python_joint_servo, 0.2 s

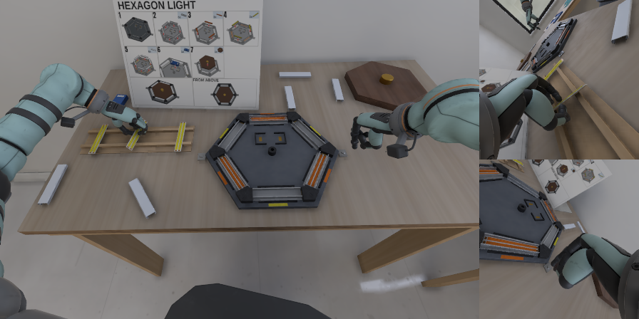R joints 63 65 -53 112 85 -70 46, 519 -167 89, 0 0 -100, 81 58 0, 0, tips 18 37 67, 15 40 104, 5 37 62. L joints 41 63 -21 63 139 -103 -52, 513 413 17, 2 -8 -100, -19 98 -9, 3, tips 14 -27 91, 16 -48 91, 6 -37 61. Torso joints 230. Base. Head 12 46. Camera 144 18 494, 57 14 -81, 21 -98 -3
right.servo_j([1.105, 1.141, -0.917, 1.961, 1.488, -1.213, 0.795])
right.gripper.move(0.000)
right.move_thumb(0.018, 0.037, 0.067)
right.move_index(0.015, 0.040, 0.104)
right.move_middle(0.005, 0.037, 0.062)
left.servo_j([0.710, 1.093, -0.361, 1.100, 2.433, -1.793, -0.905])
left.gripper.move(0.003)
left.move_thumb(0.014, -0.027, 0.091)
left.move_index(0.016, -0.048, 0.091)
left.move_middle(0.006, -0.037, 0.061)
torso.move(0.230)
base.move(0.000, 0.000, 0.000)
head.move(0.210, 0.802)

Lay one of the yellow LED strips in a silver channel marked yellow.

right.move_thumb(0.018, 0.038, 0.068)
right.move_index(0.014, 0.040, 0.105)
right.move_middle(0.005, 0.036, 0.063)
left.servo_j([0.717, 1.104, -0.370, 1.108, 2.421, -1.797, -0.892])
left.gripper.move(0.016)
left.move_thumb(0.013, -0.020, 0.091)
left.move_index(0.014, -0.059, 0.091)
left.move_middle(0.006, -0.037, 0.062)
